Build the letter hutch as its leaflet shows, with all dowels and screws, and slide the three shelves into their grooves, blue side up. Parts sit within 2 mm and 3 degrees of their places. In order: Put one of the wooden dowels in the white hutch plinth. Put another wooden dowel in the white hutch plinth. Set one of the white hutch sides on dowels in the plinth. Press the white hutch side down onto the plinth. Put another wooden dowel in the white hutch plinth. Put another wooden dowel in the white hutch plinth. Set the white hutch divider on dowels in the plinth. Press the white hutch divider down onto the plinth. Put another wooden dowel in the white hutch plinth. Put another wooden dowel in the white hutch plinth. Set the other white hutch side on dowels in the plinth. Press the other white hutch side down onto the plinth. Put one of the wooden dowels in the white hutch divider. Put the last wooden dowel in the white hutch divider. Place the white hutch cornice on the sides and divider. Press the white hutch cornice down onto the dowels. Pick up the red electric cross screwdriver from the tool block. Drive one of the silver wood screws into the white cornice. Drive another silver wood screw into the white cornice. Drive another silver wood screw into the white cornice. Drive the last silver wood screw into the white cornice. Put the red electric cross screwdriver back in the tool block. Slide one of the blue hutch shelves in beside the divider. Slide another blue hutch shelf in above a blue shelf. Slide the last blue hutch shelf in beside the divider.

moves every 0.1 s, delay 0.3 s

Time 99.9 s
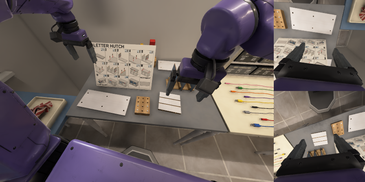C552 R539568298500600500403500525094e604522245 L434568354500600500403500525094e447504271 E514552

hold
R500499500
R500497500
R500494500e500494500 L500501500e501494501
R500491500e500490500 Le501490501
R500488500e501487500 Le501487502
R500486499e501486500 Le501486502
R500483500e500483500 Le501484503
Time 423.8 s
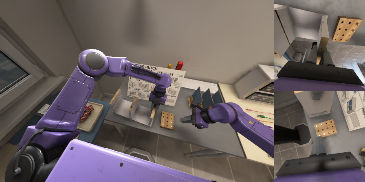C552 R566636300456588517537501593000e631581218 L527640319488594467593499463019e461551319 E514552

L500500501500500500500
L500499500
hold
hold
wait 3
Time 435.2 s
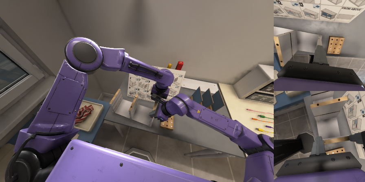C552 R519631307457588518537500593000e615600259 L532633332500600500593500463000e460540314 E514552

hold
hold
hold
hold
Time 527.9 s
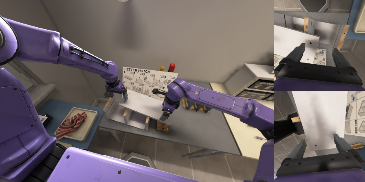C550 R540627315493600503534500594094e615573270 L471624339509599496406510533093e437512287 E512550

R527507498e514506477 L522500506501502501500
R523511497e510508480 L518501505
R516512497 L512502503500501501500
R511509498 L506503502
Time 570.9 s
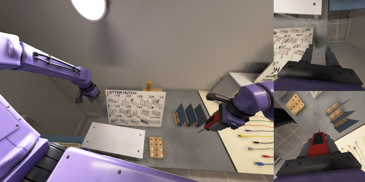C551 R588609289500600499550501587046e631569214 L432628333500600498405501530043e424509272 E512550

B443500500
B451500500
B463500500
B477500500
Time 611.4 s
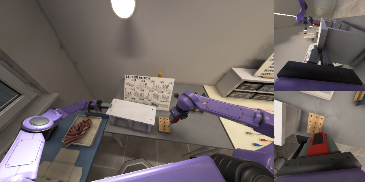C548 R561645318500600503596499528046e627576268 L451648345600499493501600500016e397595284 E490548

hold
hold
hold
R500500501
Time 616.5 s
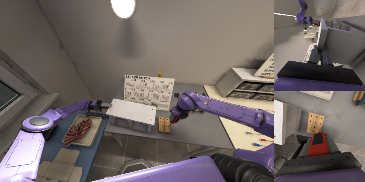C548 R561644318500600503596499528046e627576267 L451648345600499493501600500016e397595284 E490548

hold
R500497500
R500497500
R500497500
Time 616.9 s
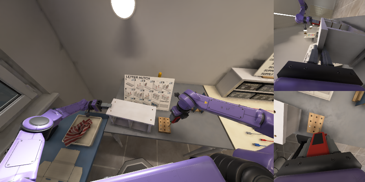C548 R561643318500600503596499528046e628576267 L451648345600499493501600500016e397595284 E490548

R500497500
R500497500
R500497500
R500497500
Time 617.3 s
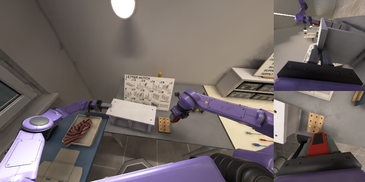C548 R561642318500600503596499528046e628576267 L451648345600499493501600500016e397595284 E490548

R500497501
R500497501
R500497500
R500497500
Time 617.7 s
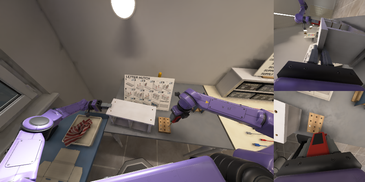C548 R561641318500600503596499528046e628576266 L451648345600499493501600500016e397595284 E490548

R500497500
R500497500
hold
hold
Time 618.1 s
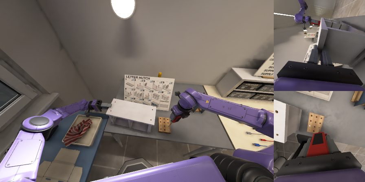C548 R561640318500600503596499528046e628576266 L451648345600499493501600500016e397595284 E490548

hold
hold
hold
hold
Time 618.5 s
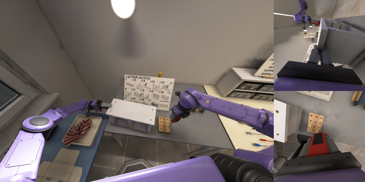C548 R561640318500600503596499528046e628576266 L451648345600499493501600500016e397595284 E490548

hold
hold
hold
hold
hold
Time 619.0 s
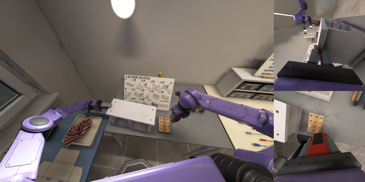C548 R561640318500600503596499528046e628576266 L451648345600499493501600500016e397595284 E490548

hold
hold
hold
hold
hold
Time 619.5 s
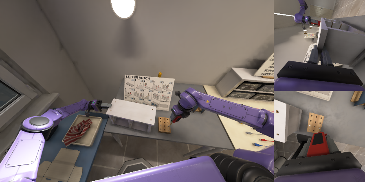C548 R561640318500600503596499528046e628576266 L451648345600499493501600500016e397595284 E490548

hold
hold
hold
hold
hold
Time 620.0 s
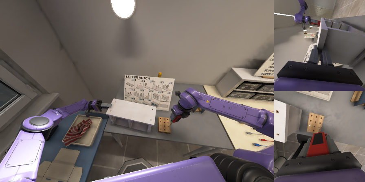C548 R561640318500600503596499528046e628576266 L451648345600499493501600500016e397595284 E490548

hold
hold
hold
hold
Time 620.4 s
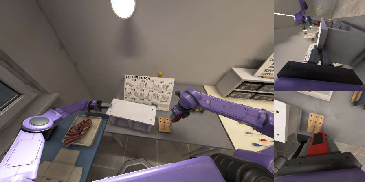C548 R561640318500600503596499528046e628576266 L451648345600499493501600500016e397595284 E490548

hold
hold
hold
hold
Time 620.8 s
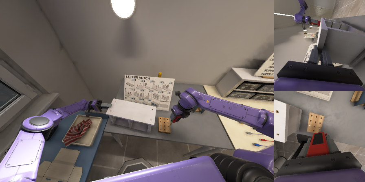C548 R561640318500600503596499528046e628576266 L451648345600499493501600500016e397595284 E490548

hold
hold
hold
hold
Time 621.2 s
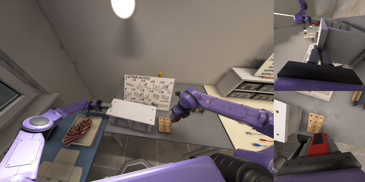C548 R561640318500600503596499528046e628576266 L451648345600499493501600500016e397595284 E490548

hold
R500497500
R500496500
R499495501
R499495501
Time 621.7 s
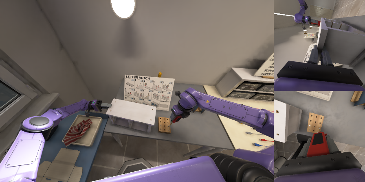C548 R561640318500600503596499528046e628576266 L451648345600499493501600500016e397595284 E490548

R499495501
R500495500
R500495500
R500494500
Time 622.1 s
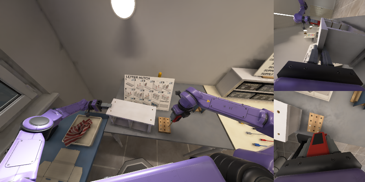C548 R561638318500600503596499528046e628576266 L451648345600499493501600500016e397595284 E490548

R500494500
R500495500
R500495500
R499494500
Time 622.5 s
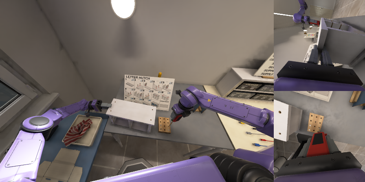C548 R561637318500600503596499528046e628576266 L451648345600499493501600500016e397595284 E490548

R499495500
hold
hold
R500499500
